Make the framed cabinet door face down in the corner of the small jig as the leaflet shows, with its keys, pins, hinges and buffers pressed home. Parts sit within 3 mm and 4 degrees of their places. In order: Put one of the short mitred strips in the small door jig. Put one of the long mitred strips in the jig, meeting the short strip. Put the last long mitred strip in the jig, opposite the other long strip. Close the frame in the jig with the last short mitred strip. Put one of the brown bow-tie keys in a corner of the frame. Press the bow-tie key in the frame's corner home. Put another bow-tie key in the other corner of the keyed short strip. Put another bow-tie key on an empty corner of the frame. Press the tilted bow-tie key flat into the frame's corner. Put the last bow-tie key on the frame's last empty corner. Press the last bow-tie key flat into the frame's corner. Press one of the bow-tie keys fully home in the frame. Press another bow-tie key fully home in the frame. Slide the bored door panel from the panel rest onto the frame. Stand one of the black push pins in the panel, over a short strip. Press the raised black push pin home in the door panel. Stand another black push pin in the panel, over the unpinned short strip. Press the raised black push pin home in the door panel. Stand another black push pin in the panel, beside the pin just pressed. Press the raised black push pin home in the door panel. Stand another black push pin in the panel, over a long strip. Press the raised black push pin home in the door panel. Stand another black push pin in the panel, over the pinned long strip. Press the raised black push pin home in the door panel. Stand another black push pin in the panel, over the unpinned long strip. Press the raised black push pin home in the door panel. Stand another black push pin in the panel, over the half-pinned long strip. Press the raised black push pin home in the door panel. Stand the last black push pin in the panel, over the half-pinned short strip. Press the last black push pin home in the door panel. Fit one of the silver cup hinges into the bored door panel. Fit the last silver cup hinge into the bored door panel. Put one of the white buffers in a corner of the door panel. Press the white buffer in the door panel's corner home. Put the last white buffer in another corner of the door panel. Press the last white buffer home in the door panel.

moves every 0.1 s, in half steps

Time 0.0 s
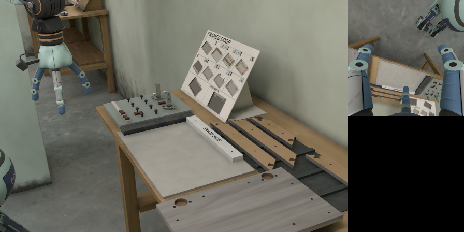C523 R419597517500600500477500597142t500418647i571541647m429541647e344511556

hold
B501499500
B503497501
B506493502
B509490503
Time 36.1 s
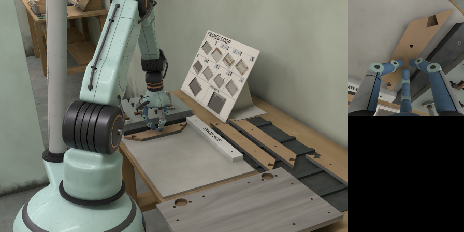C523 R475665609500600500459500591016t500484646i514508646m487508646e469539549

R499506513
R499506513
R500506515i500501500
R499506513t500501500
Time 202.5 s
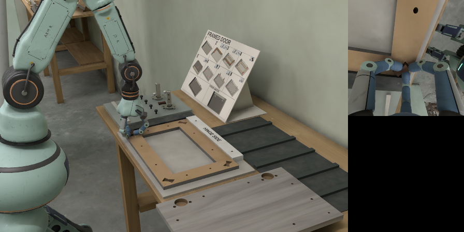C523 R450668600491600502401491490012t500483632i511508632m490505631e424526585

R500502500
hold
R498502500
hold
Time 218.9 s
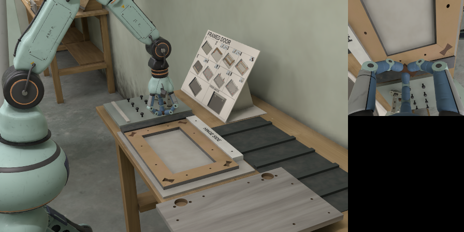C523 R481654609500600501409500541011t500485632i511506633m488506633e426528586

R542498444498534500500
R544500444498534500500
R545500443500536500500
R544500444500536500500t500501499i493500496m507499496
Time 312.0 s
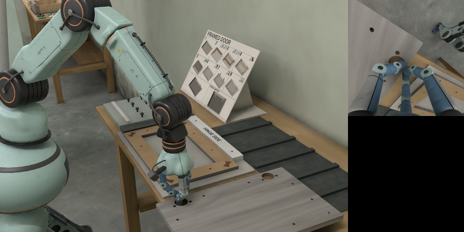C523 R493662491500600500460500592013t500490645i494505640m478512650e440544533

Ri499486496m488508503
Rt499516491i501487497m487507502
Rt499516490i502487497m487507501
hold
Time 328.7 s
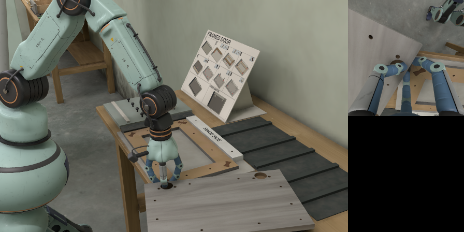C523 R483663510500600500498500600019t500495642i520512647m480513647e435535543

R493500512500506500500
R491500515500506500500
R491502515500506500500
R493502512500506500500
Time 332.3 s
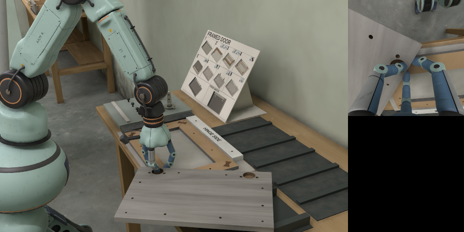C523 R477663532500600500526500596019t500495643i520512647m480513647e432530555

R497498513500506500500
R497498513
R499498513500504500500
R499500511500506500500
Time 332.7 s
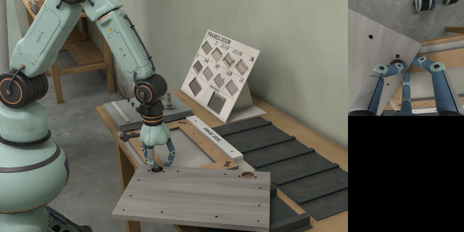C523 R477663534500600500530500595019t500495643i520512647m480513647e431529556

R499500511500506500500
R499498513
R498496515500504500500
R498498515502506500500
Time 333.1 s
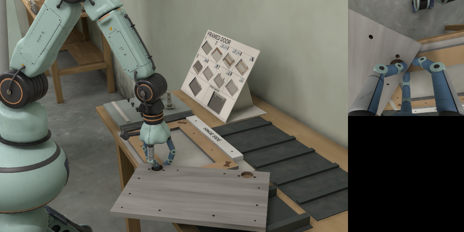C523 R477663537500600499533500595019t500495643i520512647m480513647e431529557

R497498513502506501500
R497498511500506502500
R497498513
R497498513500504500500
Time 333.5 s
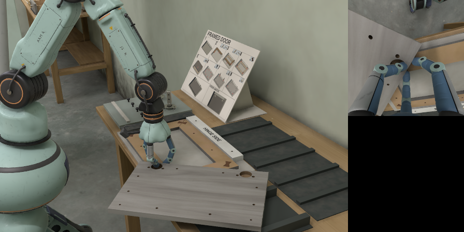C523 R477663539500600500536500593019t500495643i520512647m480513647e431529558

R499498513500504500500
R499498513500504500500
R499498513500506500500
R499498513
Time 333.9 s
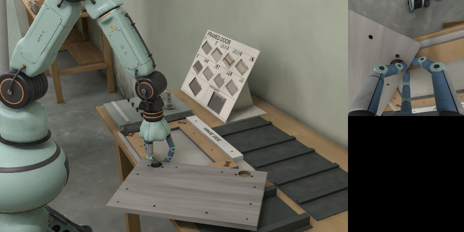C523 R477663542500600500538500592019t500495643i520512647m480513647e431529559

R499496513500504500500
R499496513500504500500
R499498513500504500500
R501498512500504500500
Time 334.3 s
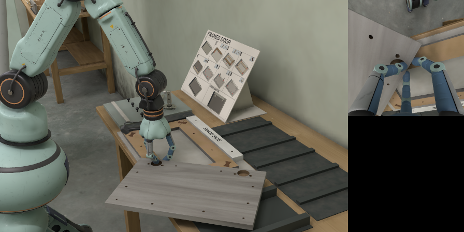C523 R477663544500600500540500591019t500495643i520512647m480513647e431528560

R501498512500506500500
R499498513
R499498513500504500500
R501498514500504500500
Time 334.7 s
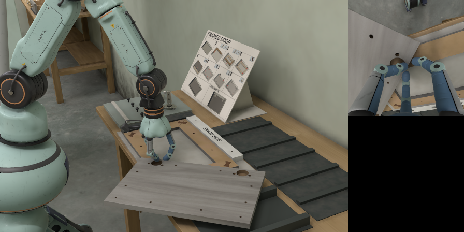C523 R477663547500600500543500590018t500496642i520512647m479512647e431528562

R501500514500504500500
R500500515500506500500
R499502513
R501502510500504500500
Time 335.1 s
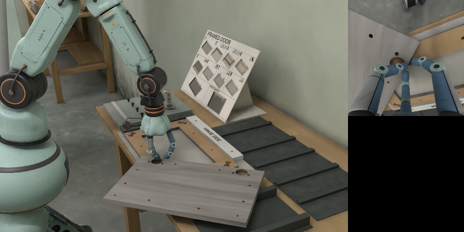C523 R477663549500600500546500589017t500496642i520512647m480510647e430528563

R500502508
R500502508
hold
R499504502
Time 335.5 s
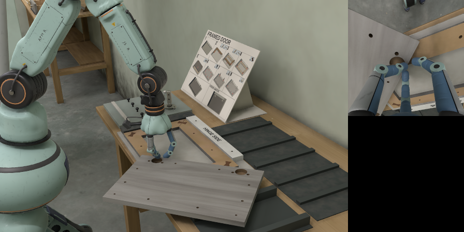C523 R477663550500600500546500589016t500496642i520512647m480510646e430528563

hold
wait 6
R498492500
R498482500
R498474500m500503501
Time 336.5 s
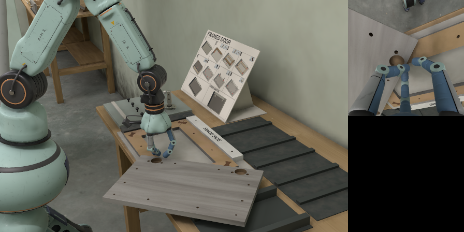C523 R477661551500600500547500589015t500502638i520512647m480507646e429527564

R500474500m501507501
R500502500m500506501
hold
hold
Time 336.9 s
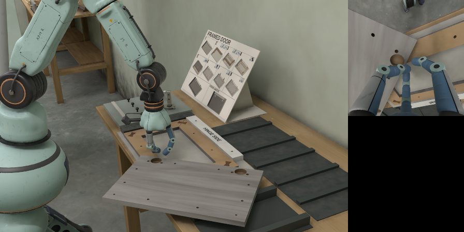C523 R477660551500600500547500588017t500503638i520512647m480512647e428526564

Rm500499500
hold
Rt500495503i495497500m505497500
R502498500502504500500t500472509i503501500m497502500
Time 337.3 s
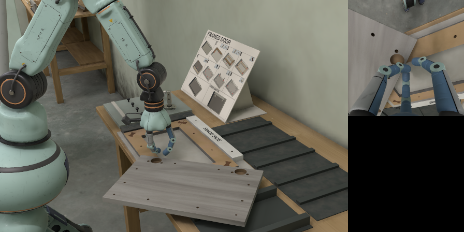C523 R477659551500600500547500588015t500502638i519511647m481511647e428526564

R506498500502510501500t500460509i514508500m486508500
R513496501504518501500t500456506i523514499m477513499
R516494500507524502500t500477501
R516494500509528502500t500486499
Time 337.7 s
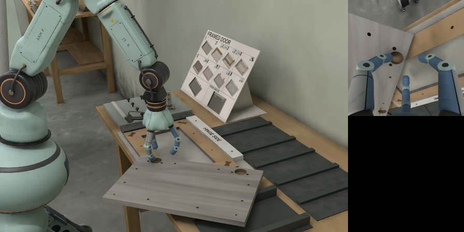C523 R479658551499600503557498582070t500456648i537522647m463521647e429527563

R518494499509528502500t500497499m495503500
R518494499509528502500t500499499
R519494501507528502500t500499499i501500500
R517494502507526502500t500499500
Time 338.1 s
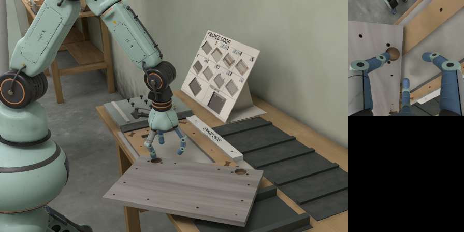C523 R483657551499600510574495567079t500453646i541524646m459524647e431528561

R515494500507524502500
R511494501506518500500
R508496500504512499500
R504498501502508500500
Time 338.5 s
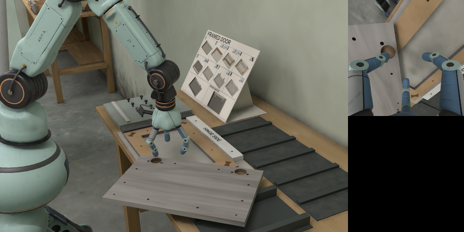C523 R486656551499599514583493556080t500452647i541524646m459524647e431529560

hold
hold
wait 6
R500502500
R498504500
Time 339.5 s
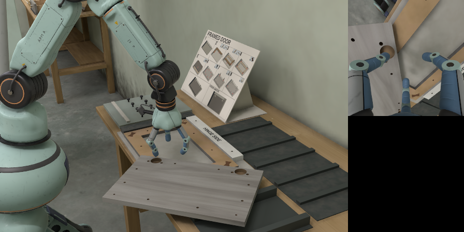C523 R486656552500599514583493555080t500452647i541524646m459524647e431529560

R498506500
R498506499
R498508499
R498510499
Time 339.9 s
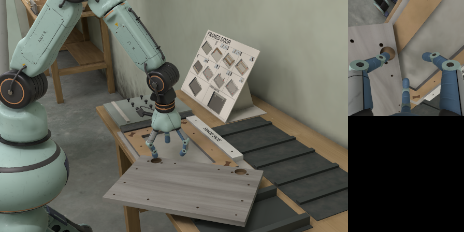C523 R486658551500599514583493555080t500452647i541524646m459524647e432529560

R498510500
R498508500
R498508500
R500510500
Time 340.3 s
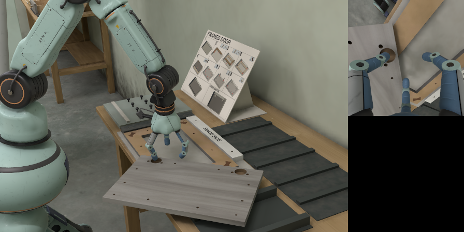C523 R485660551500599514583493555080t500452647i541524646m459524647e433530560

R500510500
R500510500
R500508500
R500508500
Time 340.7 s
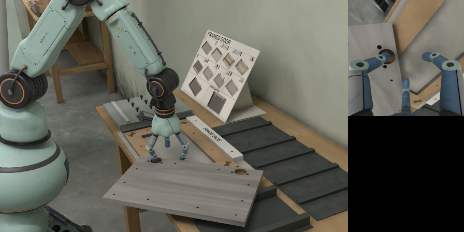C523 R485662551500599514583493555080t500452647i541524646m459524647e434531559

R500508500
R500508500
R500508500
R500500500
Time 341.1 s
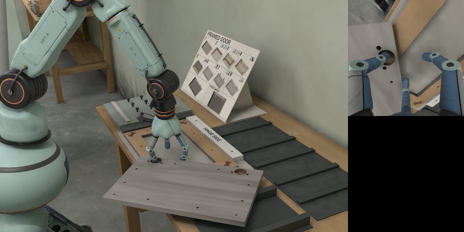C523 R485663551499599514583493555079t500453646i541524646m459524647e435532559

hold
hold
hold
hold
hold
Rt500499500
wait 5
R502500500500504500500
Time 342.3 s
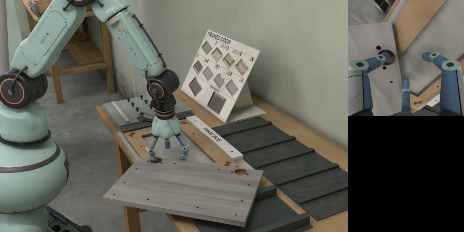C523 R485663551500599514584493554080t500452647i541524646m459524647e435532559

R504500501500512500500
R505500503500522500500
R507500504500528500500
R510500506500526500500
